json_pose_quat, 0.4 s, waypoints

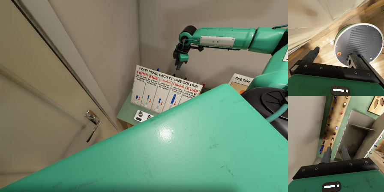R 511 -462 1058, 0 1 -100, -93 36 1, 32. L 130 289 646, 0 0 -100, 0 -100 0, 110. Base. Head -26 60. Camera 112 -30 1624, 45 -22 -87, -43 -90 0
{"right": {"position": [0.511, -0.462, 1.058], "rotation": [0.001, -0.564, 0.825, 0.004], "gripper": 0.032}, "left": {"position": [0.130, 0.289, 0.646], "rotation": [0.000, -1.000, 0.000, -0.001], "gripper": 0.110}, "base": [0.000, 0.000, 0.000], "head": [-0.450, 1.050]}

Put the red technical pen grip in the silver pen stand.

{"right": {"position": [0.518, -0.468, 0.890], "rotation": [0.003, -0.565, 0.825, 0.001]}}
